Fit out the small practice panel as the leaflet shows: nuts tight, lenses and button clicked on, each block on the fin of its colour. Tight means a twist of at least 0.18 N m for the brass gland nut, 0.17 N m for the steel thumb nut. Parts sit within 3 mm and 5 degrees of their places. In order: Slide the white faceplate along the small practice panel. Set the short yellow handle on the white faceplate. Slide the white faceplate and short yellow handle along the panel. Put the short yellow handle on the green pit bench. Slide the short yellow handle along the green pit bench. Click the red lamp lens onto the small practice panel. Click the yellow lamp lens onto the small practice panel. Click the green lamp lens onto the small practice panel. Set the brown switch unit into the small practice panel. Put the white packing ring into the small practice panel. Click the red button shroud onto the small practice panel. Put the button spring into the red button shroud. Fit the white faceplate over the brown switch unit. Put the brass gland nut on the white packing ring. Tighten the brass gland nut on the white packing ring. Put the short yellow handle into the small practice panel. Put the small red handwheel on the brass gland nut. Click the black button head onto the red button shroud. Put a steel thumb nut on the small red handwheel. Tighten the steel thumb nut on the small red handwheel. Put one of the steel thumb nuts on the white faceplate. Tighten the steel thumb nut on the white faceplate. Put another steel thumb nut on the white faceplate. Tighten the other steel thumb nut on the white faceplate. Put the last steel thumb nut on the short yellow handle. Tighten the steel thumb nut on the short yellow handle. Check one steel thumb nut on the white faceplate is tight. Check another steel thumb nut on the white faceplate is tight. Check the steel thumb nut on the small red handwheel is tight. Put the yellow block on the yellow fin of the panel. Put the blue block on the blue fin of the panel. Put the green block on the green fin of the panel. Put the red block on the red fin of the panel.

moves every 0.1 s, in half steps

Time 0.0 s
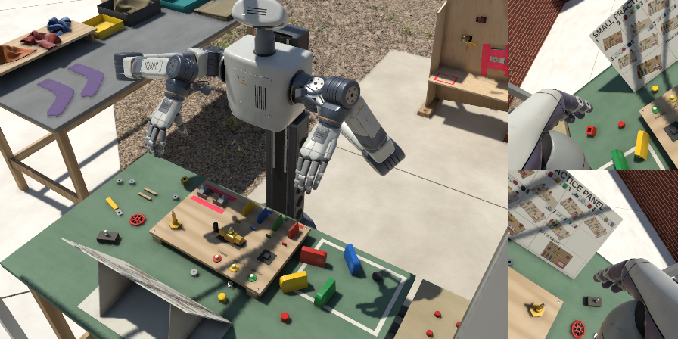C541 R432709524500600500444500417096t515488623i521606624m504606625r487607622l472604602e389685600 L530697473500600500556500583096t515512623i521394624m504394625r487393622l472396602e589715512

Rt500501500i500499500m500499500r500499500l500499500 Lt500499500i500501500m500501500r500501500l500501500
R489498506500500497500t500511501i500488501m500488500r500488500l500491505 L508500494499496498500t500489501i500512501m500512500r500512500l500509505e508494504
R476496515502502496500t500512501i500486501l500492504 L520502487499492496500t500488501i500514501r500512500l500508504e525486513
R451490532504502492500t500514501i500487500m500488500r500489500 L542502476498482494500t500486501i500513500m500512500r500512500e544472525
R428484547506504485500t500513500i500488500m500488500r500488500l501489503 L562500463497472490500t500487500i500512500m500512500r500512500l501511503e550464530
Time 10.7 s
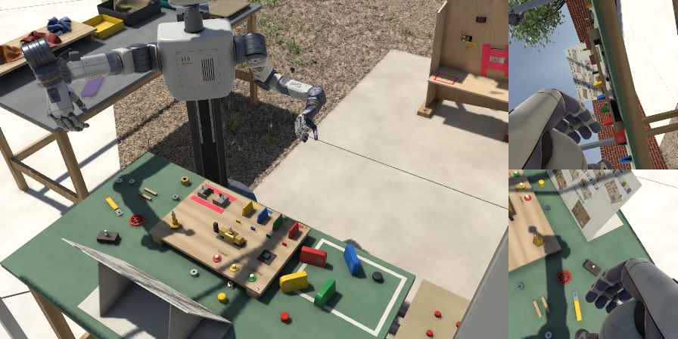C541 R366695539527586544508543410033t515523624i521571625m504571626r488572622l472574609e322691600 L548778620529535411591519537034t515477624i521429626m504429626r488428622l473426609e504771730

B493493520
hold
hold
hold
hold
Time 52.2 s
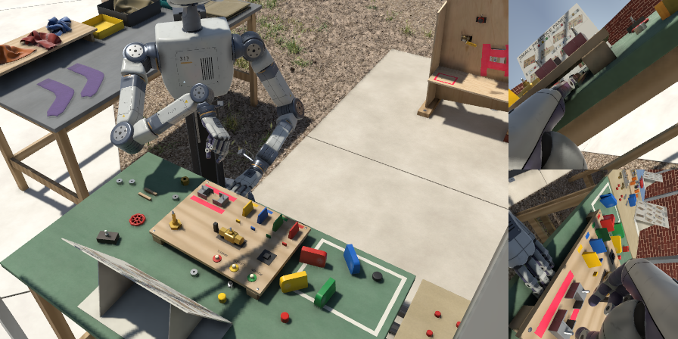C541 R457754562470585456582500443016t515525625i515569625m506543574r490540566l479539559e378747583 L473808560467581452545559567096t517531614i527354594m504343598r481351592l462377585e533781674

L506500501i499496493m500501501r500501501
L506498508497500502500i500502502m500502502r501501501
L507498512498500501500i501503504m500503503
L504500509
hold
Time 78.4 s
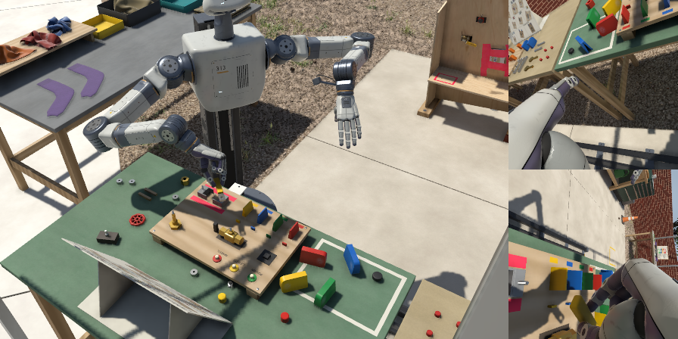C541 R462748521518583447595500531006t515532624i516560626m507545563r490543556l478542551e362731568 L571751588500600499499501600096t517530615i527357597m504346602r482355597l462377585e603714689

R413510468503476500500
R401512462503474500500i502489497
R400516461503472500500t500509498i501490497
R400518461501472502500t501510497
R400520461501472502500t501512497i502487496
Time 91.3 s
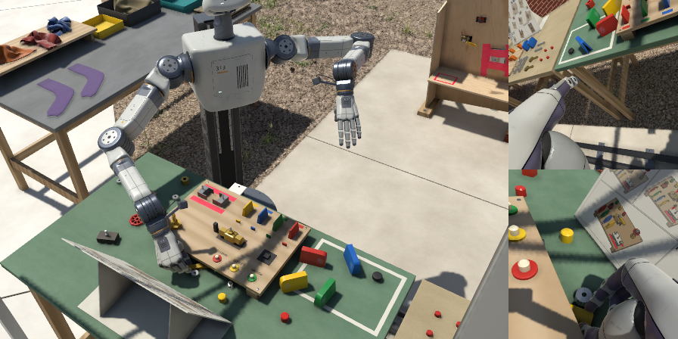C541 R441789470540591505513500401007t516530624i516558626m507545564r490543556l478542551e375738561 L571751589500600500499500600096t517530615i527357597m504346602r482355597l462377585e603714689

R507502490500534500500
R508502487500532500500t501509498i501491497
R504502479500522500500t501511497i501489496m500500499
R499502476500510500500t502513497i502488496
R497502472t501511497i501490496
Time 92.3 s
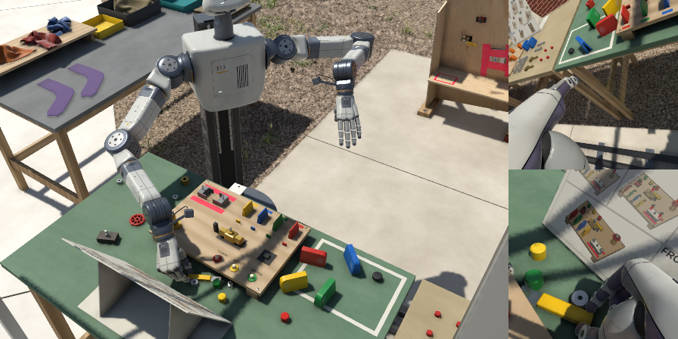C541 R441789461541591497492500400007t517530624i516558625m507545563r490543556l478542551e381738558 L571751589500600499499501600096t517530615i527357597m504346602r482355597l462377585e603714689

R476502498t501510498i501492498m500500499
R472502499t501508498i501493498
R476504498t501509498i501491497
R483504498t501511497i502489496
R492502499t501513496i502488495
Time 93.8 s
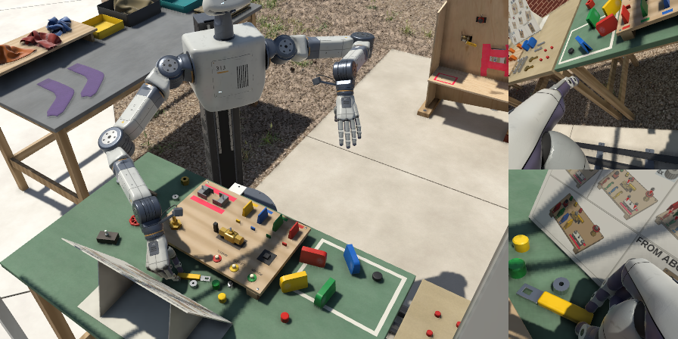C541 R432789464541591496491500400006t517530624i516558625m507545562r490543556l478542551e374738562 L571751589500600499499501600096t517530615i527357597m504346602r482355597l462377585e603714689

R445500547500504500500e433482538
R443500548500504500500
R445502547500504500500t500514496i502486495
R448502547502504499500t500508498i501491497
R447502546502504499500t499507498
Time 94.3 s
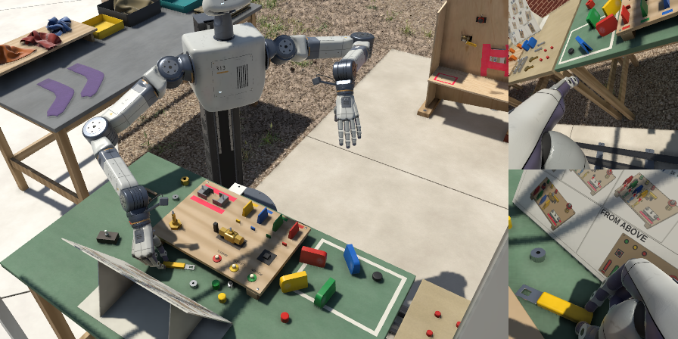C541 R419789476540591495488500401006t517530624i516558625m507545562r490543556l478542551e358733572 L571751589500600499499501600096t517530615i527357597m504346602r482355597l462377585e603714689

R445500547502504499500t500509498i501490497
R442500546500504500500t500512497i501488496
R445500547500504500500t500514496i502487495
R445502547t500512497i502489496
R448502547500502500500t500507498i501493498
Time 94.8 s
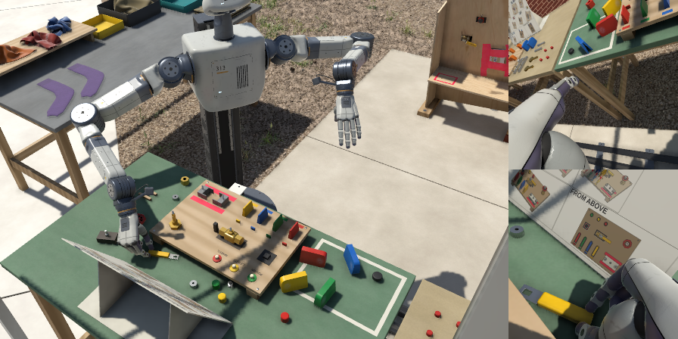C541 R405789487540591493484499401006t517530624i516558625m507545562r490543556l478542551e346725583 L571751589500600499499501600096t517530615i527357597m504346602r482355597l462377585e603714689

R457502545501500502500m500500501
R471502537503494500500t499508498i501492497
R485504514503478500500t499507498
R496504488502464499500t500510497i502490496
R506504475500456500500t500508498i501492498
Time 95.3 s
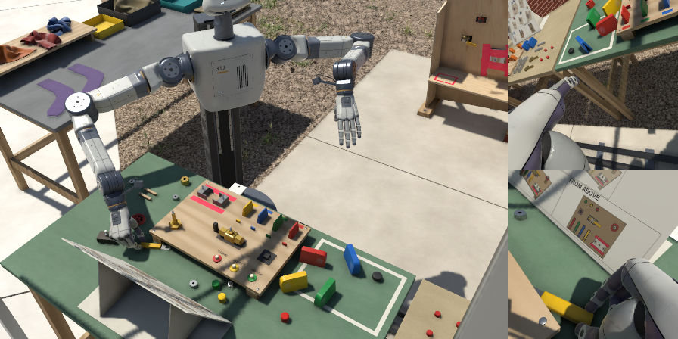C541 R398789494540591499496500400007t517529624i516558625m507545563r490543556l478542551e343720588 L571751589500600499499501600096t517530615i527357597m504346602r482355597l462377585e603715689

R513504475500456500500t499511497i501491497
R516504475500454500500t499513497i501489497
R519504473500452500500t499515496i502488496
R521504471500454500500t499516495i502486495m500500499
R523504475500458500500t500518494i503485494
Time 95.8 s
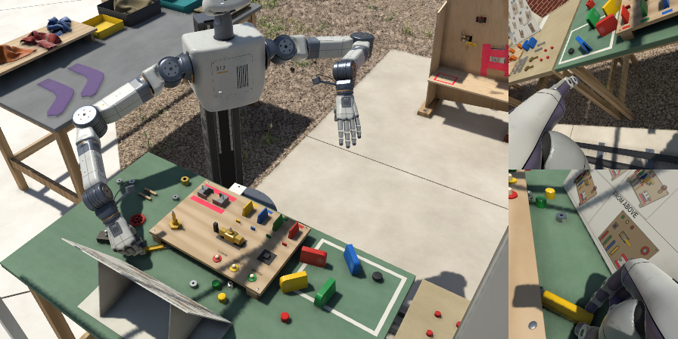C541 R401789488538591514534500406007t517529624i516557625m507545563r490543556l478542551e350729579 L571751589500600499499501600096t517530615i527357597m504346602r482355597l462377585e603715689

R520502487500472500500
R516502501500486500500
R510502507t500517495
R506502505500498500500
hold
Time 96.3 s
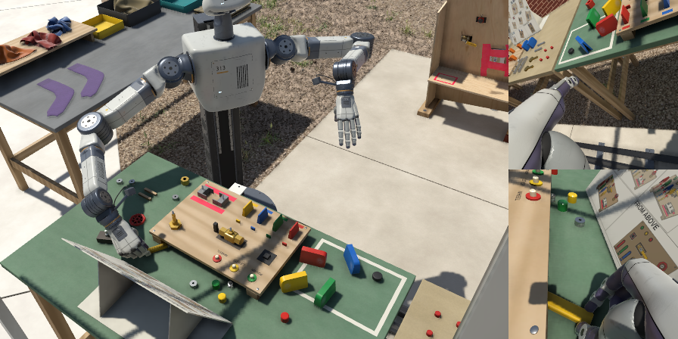C541 R404789487536591519546500411006t517530624i517558625m507545562r490543556l478542551e354732576 L571751589500600499499501600096t517530615i527357597m504346602r482355597l462377585e603715689

hold
R503502498502494499500e508498491
R506502495500488500500
R514500495500480500500
R518500494500474500500t499511497i501489496
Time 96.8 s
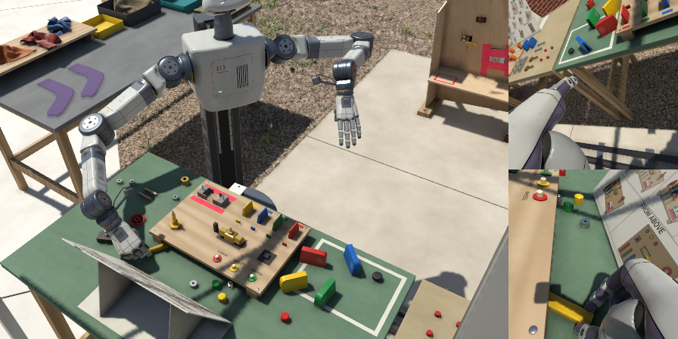C541 R405789486534591521553500415006t517530624i517558625m507545562r490543556l478542551e357732573 L571751589500600500499500600096t517530615i527357597m504346602r482355597l462377585e603714689

R525500496500470500500t499510498i501491497
R524500499500470500500t499507498i500493498
R525500506500476500500m500500501
R524502509500480500500t500509497i501492497
R524502515500486500500t500508498i501493497
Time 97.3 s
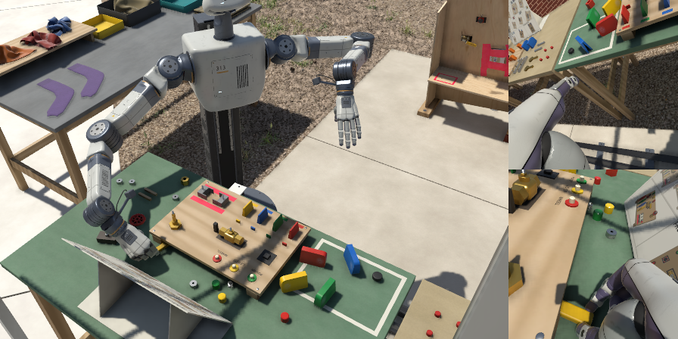C541 R411789487529591529570500429007t516530624i516558625m507545563r490543556l478542551e364735567 L571751589500600500499500600096t517530615i527357597m504346602r482355597l462377585e603714689

R524502515500488500500
R521502514500490500500i501493498
R520502510500488500500
R515502506500490500500t501509498i502491498
R512502503500492500500t500508498i501491497
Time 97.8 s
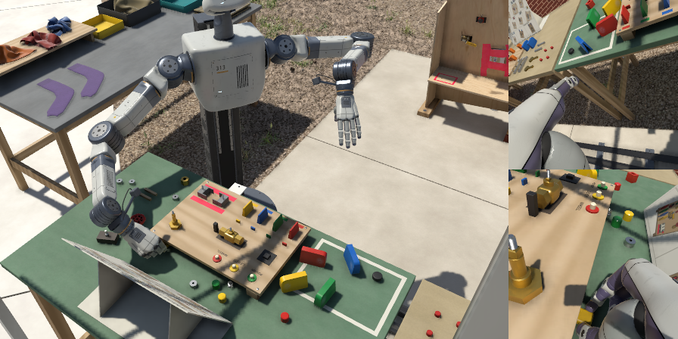C541 R416789490526591531577500436007t516530624i516559625m507545563r490543556l478542551e366736566 L571751589500600499499501600096t517530615i527357597m504346602r482355597l462377585e603714689

R510502500500498500500t501510498i502490497
R510502497502506499500t501512497i502488496
R515502494502516499500t502514496i502487495
R520502493500520500500t503516495i502486495
R523502490499520498500t504518494i502485494m500500499
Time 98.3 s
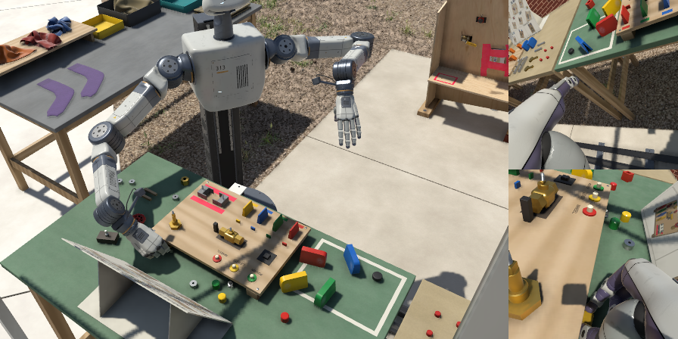C541 R419789489528591530573500431007t516530624i516557625m507545563r490543556l478542551e366736567 L571751589500600500499500600096t517530615i527357597m504346602r482355597l462377585e603714689

R522502486499516498500
R521502481500512500500t502512497i502489496
R523502480500512500500t501510498i501491497
R521502481500514500500t501512497i502489496
R522502483500518500500t501515496i502488496
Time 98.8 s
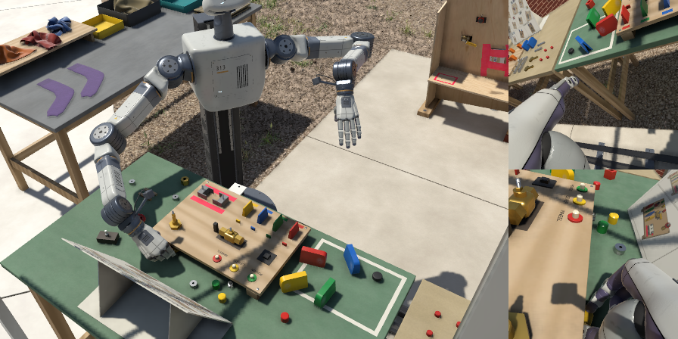C541 R424789485532591526564500423007t517529624i516557625m507545562r490543556l478542551e367736566 L571751589500600500499500600096t517530615i527357597m504346602r482355597l462377585e603714689

R519502483500520500500t501517495i502486495e499494498
R519502483498522501500t502518494i503485494
R517502482498524501500
R515502484500526500500t502517495
R512500483499528498500
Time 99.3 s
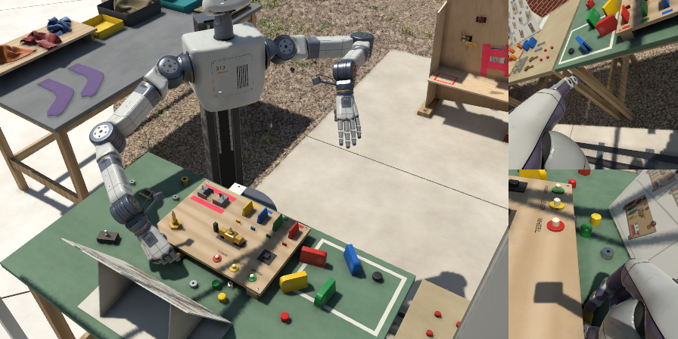C541 R429789481536591520548500412006t516530624i517558625m507545562r490543556l478542551e367735565 L571751589500600499499501600096t517530615i527357597m504346602r482355597l462377585e603714689

R512500486499530498500
R510500487500530500500
R509500486500530500500t502512497i500489496
R509498486500532500500t503513496i501487495
R508500487500534500500t503512497i501489496
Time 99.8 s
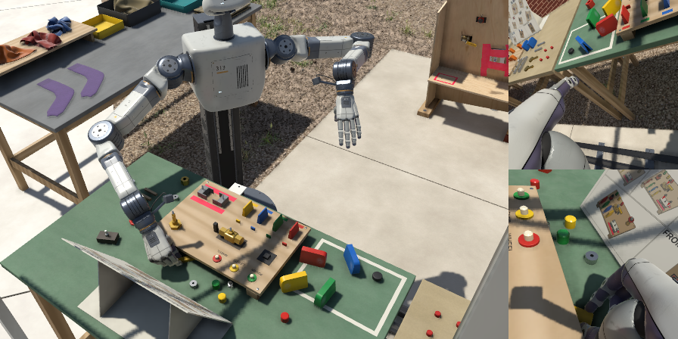C541 R432789477540591510524500403007t516530624i516558625m507545562r490543556l478542551e366734566 L571751589500600500499500600096t517530615i527357597m504346602r482355597l462377585e603714689

R506500488500536500500t502508498i501494498
R506500491500536500500m500500501
R506500491500536500500
R504502489500534500500
R502502486500528500500e510500493
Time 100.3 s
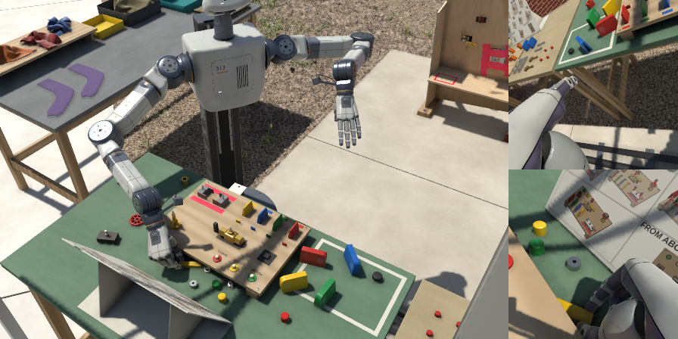C541 R433789474541591498494500400007t517530624i516559625m507545563r490543556l478542551e366734566 L571751589500600500499500600096t517530615i527357597m504346602r482355597l462377585e603714689

R498500484500520500500
R496500485
R497502490
R492502496
R486502501
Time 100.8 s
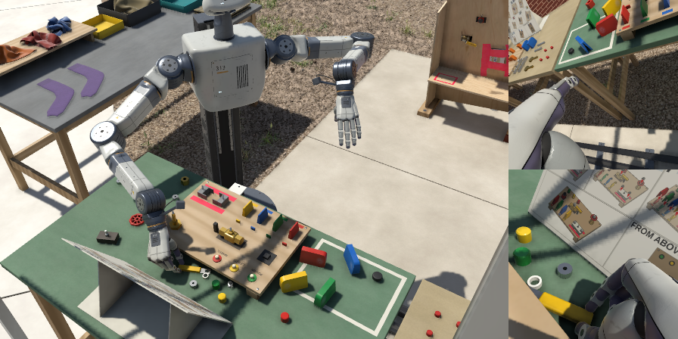C541 R433789471541591494486500401007t518530624i516559625m507545563r490543556l478542551e368734564 L571751589500600500499500600096t517530615i527357597m504346602r482355597l462377585e603714689

R472502503
R465500504
R461500505t500508498i501492497
R465500504t500507498i501493498
R474500502
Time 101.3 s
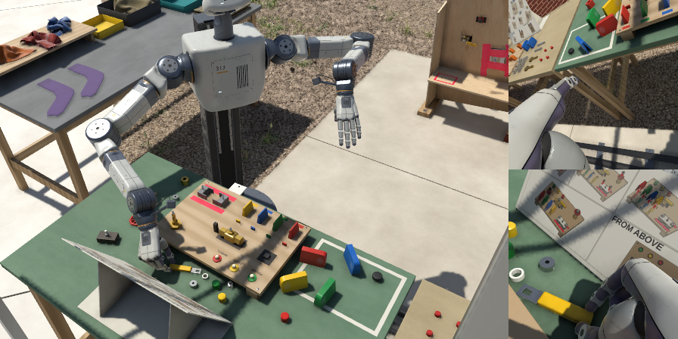C541 R425789472541591494485500401007t518530624i516558625m507545563r490543556l478542551e363732567 L571751589500600500499500600096t517530615i527357597m504346602r482355597l462377585e603714689

R486500501
R494502502i501492498
hold
hold
hold
hold
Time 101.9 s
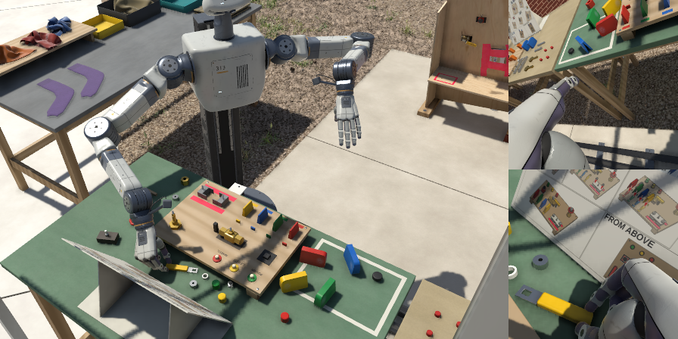C541 R423789472541591494485500401007t517530624i516559626m507545563r490543556l478542551e362732568 L571751589500600500499500600096t517530615i527357597m504346602r482355597l462377585e603714689

R494502505501504502500t500508498i501491497
R484502509501508502500t500510497i501490496
R472502516501512502500t500512497i501488496
R464502522500516500500t500514496i502487495
R458504524500518500500t501516496i503486495
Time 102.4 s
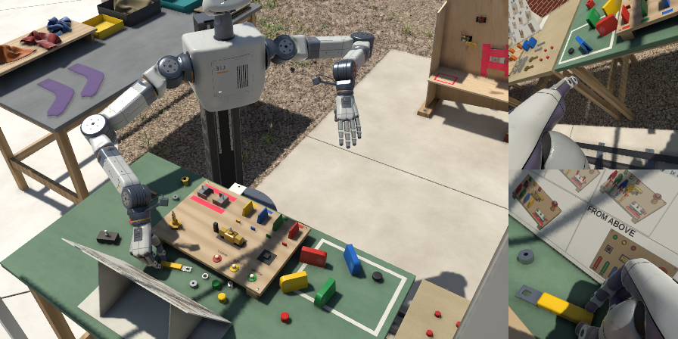C541 R417789475539591491476500403006t517530624i516558625m507545563r490543556l478542551e358731571 L571751589500600499499501600096t517530615i527357597m504346602r482355597l462377585e603714689

R461504522500518500500t501517495i503484494
R472504516501514502500
R483504511501510502500m500500499
R491504504
hold
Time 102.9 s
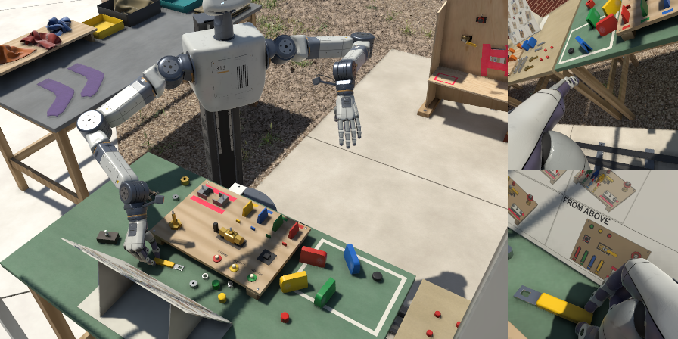C541 R412789478538592487468500405006t517530624i517558625m507545562r490543556l478542551e354729575 L571751589500600499499501600096t517530615i527357597m504346602r482355597l462377585e603714689

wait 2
Rt500508498i501492497
Rt499500500i500499500
R500502500t500498500i500502500
Rt500496500i500504500
Rt499493500i499510500m500500502r500499502l500499501
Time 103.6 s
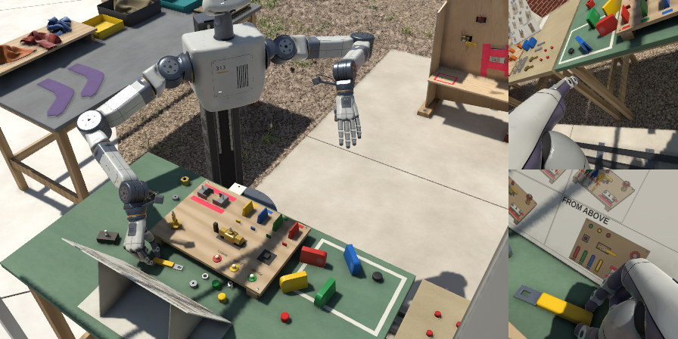C541 R412789478538592487468500405009t517528624i517560625m507545562r490543556l478542551e354729575 L571751589500600499499501600096t517530615i527357597m504346602r482355597l462377585e603714689

Rt498493500i498511500m500497504r500498504l500499504
Rt497493500i498511500m499499508r500499503l500499503
Ri498508500m499498508r500499506l501499505
R502496499t498497500i499506500m500500506l500500503
R502484499t499504500i500499500m500501504r500499505l501499504
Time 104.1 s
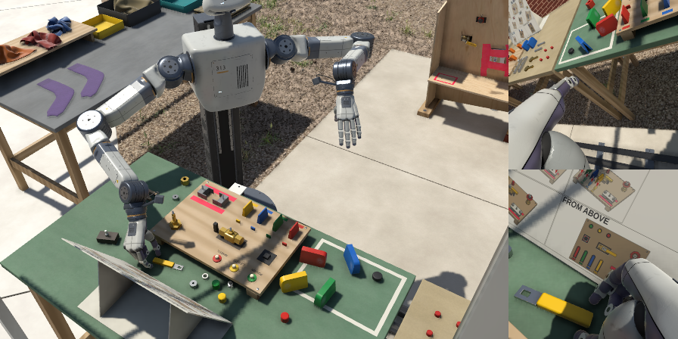C541 R412789479538592488468500405022t515521624i515573625m506542572r490541563l478540557e354729575 L571751589500600499499501600096t517530615i527357597m504346602r482355597l462377585e603714689

R500460497t500513498i501489498m500501500r500500501l501499501
R499434498t502519496i503482496m500500497r500500497l501500498
R500420500t500499501i500499501m500500501r500500501l500500501
R500420500i499506502
R500434500m500500502r500500502l500500502
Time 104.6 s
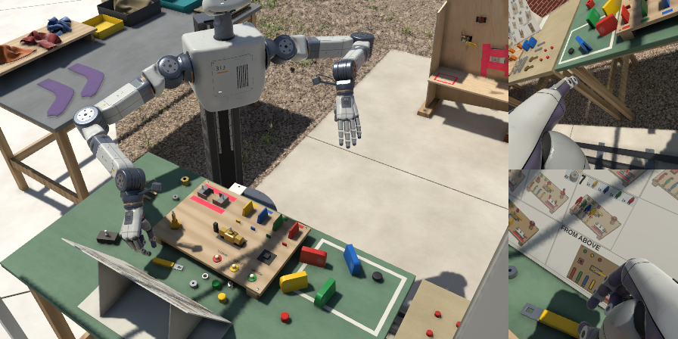C541 R412774478538592487468500405011t515528624i516566625m506543573r490540565l479539558e352725575 L571751589500600499499501600096t517530615i527357597m504346602r482355597l462377585e603714689

R502452499m500500501r500500501l500500501e498480497
R502474499
R502488499
hold
R500500500
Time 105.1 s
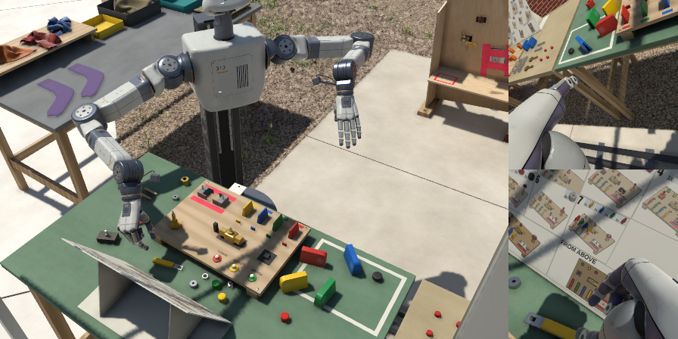C541 R412767478538592487468500405016t515525625i515568625m506543574r490540566l478539559e352722575 L571751589500600500499500600096t517530615i527357597m504346602r482355597l462377585e603714689

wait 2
B503502497
B509506491
B517512484
B524517478
B531522472
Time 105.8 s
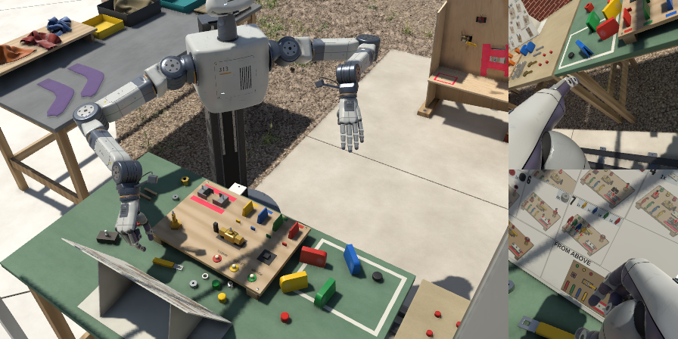C541 R410767477537592486464500407016t515525625i515568625m506543574r490540566l478539559e354722575 L573750581501600499503501600096t517530615i527357597m504346602r482355597l462377585e610714679

B536528466
B541533461
B545537457
B548542453
B550547450
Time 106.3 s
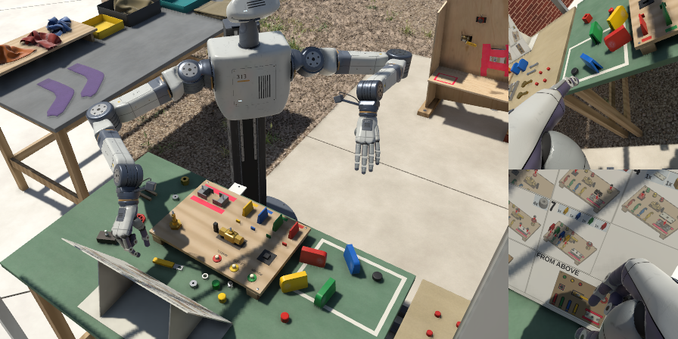C541 R407767471535592481451500413016t515525625i515568625m506543574r490540566l478539559e366722577 L584750551500600499517500599096t517530615i527357597m504346602r482355597l462377585e634714643

B551551447
B551554446
B549557445
B545558446
B542558447
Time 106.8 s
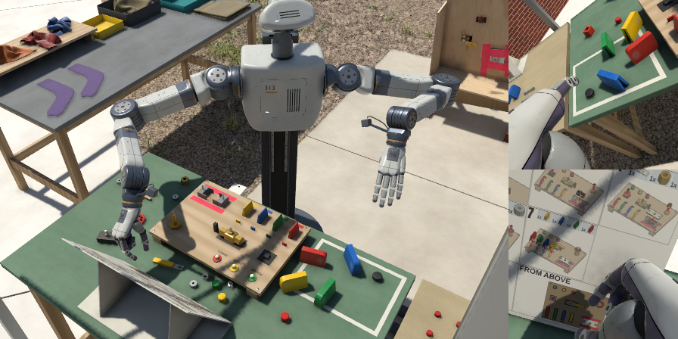C541 R407768468531592475436500423016t515525625i515568625m506543574r490540566l478539559e386722580 L595751513500600500535500594096t517530615i527357597m504346602r482355597l462377585e662714595

B539558449
B534555452
B530553455
B525548459
B521543464
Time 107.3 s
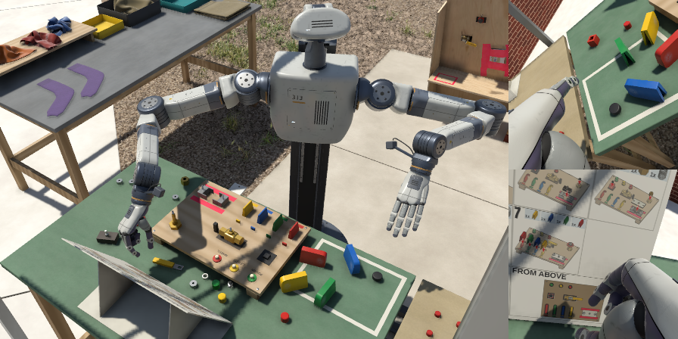C541 R409767471526592470424500435016t515525625i515568625m506543574r490540566l478539559e408722585 L602751484500600500550500586096t517530615i527357597m504346602r482355597l462377585e682714553

B517536470
B513531475
B509523481
B505515488
B502506495
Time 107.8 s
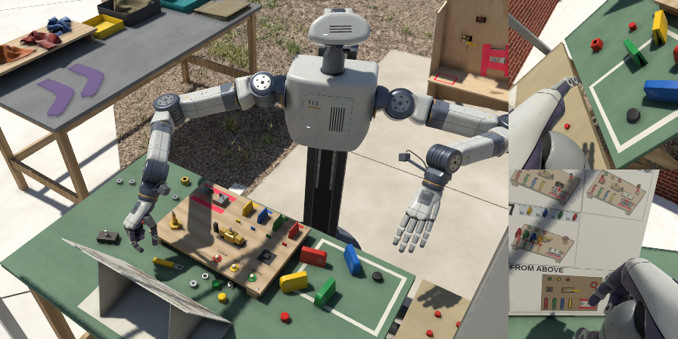C541 R412767474523592468419500442016t515525625i515568625m506543574r490540566l478539559e419722588 L605751471500600500557500582096t517530615i527357597m504346602r482355597l462377585e690714533

hold
hold
hold
hold
hold
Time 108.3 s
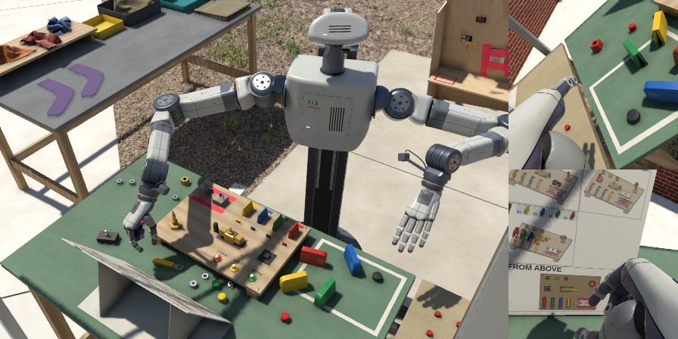C541 R411767475523592468418500442016t515525625i515568625m506543574r490540566l478539559e419722588 L605751471500600499558500582096t517530615i527357597m504346602r482355597l462377585e690714533

hold
hold
hold
Rt500497500i500505501m500500503
Rt500487501i500517502m499504520
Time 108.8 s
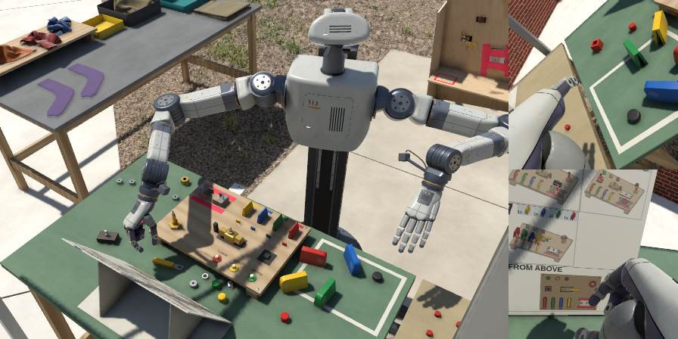C541 R411767475523592468418500442017t515524625i515570625m506543575r490540566l478539559e419722588 L605751471500600499558500582096t517530615i527357597m504346602r482355597l462377585e690714533

Rt500477501i505526501m497525542
Rt500469498i508527499m497552545
Rt501476497i506520497m500557528
Rt501485497i504511497m503532510
Rm503516500
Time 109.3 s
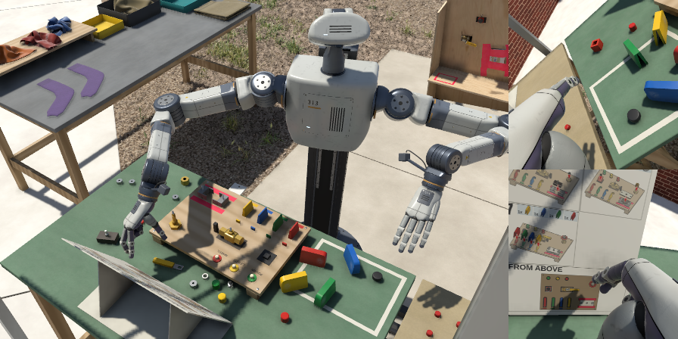C541 R411767475523592468418500442096t515490623i522603625m505600626r490540566l478539559e419722588 L605751471500600499558500582096t517530615i527357597m504346602r482355597l462377585e690714533

Rm501507499
hold
hold
R515500494501498502500t500517502i501491500m500488500
R534500485504496502500
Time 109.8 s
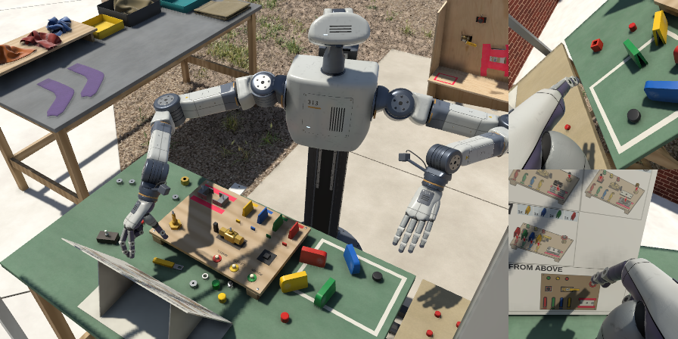C541 R412767475523592468419500442096t516491624i523600626m506603625r490540566l478539559e419722588 L605751471500600499558500582096t517530615i527357597m504346602r482355597l462377585e690714533

R563500470505494504500t499514500i500491499m500488500
R584502459508492507500t499509499i500492499m500488500
R598506451509490508500t500511500i500489500m500488501
R601506448509490508500t500513500i500488500m500488500
R602506450508490507500t500505500i500489500m500489500e525514423
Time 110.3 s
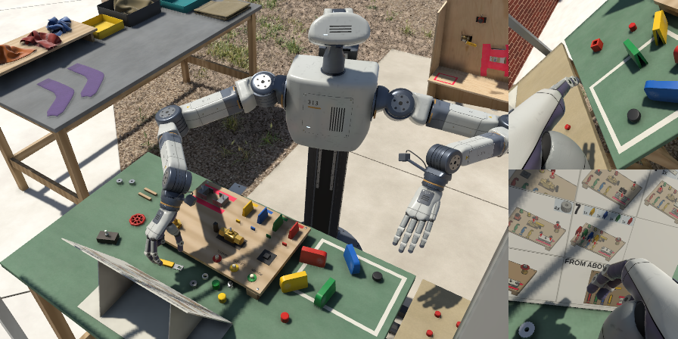C541 R432768465520595475423500436054t515513625i524582626m506582626r490540566l478539559e423727574 L605751471500600499558500582096t517530615i527357597m504346602r482355597l462377585e690714533

R604504451508490507500t500503500i500495500m500495500e530512420
R601502454509490508500t500502500i500496500m500496500
R602504455509490508500t500503500
R602506455509490508500t500502500m500498500
R603510454509490508500t501507499i500495499m500495499r500500498l501500499
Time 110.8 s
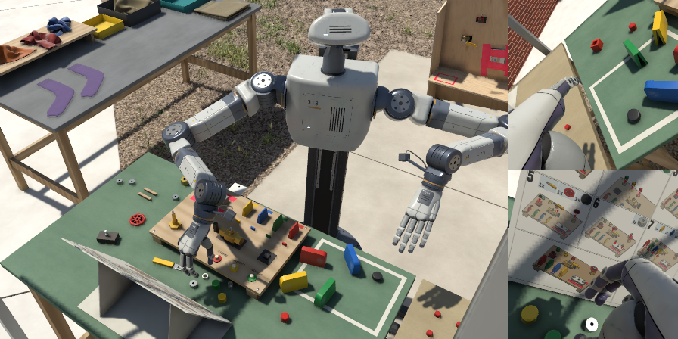C541 R457770454516597484429500430042t515518624i524575625m506575625r490540566l478539559e432731555 L605751471500600499558500582096t517531615i527357597m504346602r482355597l462377585e690714533

R602508453509490508500t500501500i500500499m501500500r499500500l501500500e557504419
R601508451509490508500i500501500m500501500r500500501e562498420
R602508450507490510500r500500501l500500501e569500422
R604510449507490510500e578500424
R604510451506490508500e580494427
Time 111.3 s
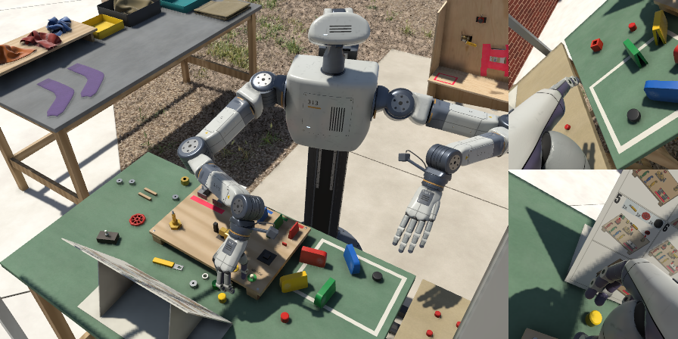C541 R482772442509599492435500424041t515519624i524575625m506575625r490540566l479539560e448732535 L605751471500600500558500582096t517531615i527357597m504346602r482355597l462377585e690714533

R602510453506490508500
R601512454507490510500
R599516455507490510500
R594524459504490509500
R581528464503492508500
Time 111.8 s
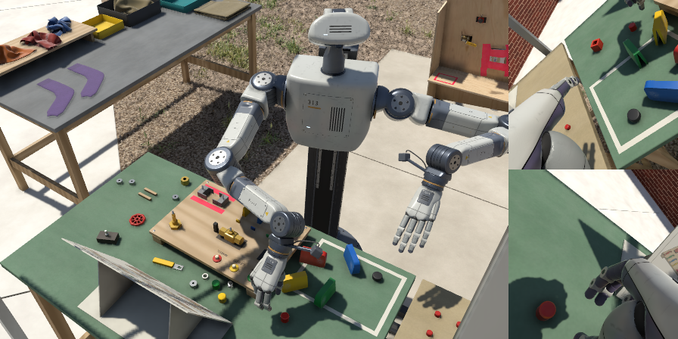C541 R507776431502600499442500419041t515519624i524575625m506575625r490540566l479539560e471730519 L605751471500600499558500582096t517531614i527357597m504346602r482355597l462377585e690714533

R552528476
R526528488501498502500
R506520498
hold
hold
